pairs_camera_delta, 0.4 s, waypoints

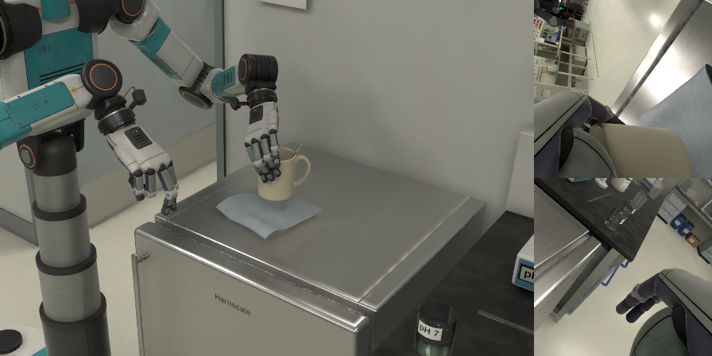R -197 38 1234, -1 89 45, 80 28 -54, 55, tips 15 12 122, 23 83 123, 6 83 123, -9 32 79, -18 32 70. L 15 -21 1504, 45 86 22, 38 -41 83, 71, tips 15 -3 122, 22 -89 122, 5 -90 123, -12 -87 120, -28 -100 99. Camera 758, 1 -89 -45

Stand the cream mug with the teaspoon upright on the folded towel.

R: position x=+0 y=+0 z=+0 grip=+1 thumb thumb_x=+0 thumb_y=+0 thumb_z=+0 index index_x=+0 index_y=+0 index_z=+0 middle middle_x=+0 middle_y=+0 middle_z=+0 ring ring_x=+0 ring_y=+0 ring_z=-1 little little_x=+0 little_y=+0 little_z=+1 | L: position x=-17 y=+32 z=+11 rotation rx=+0.0 ry=+1.2 rz=+0.7 grip=-15 thumb thumb_x=+0 thumb_y=-29 thumb_z=-4 index index_x=-1 index_y=+18 index_z=+0 middle middle_x=+0 middle_y=+7 middle_z=-1 ring ring_x=+0 ring_y=+2 ring_z=+0 little little_x=+0 little_y=+0 little_z=+0
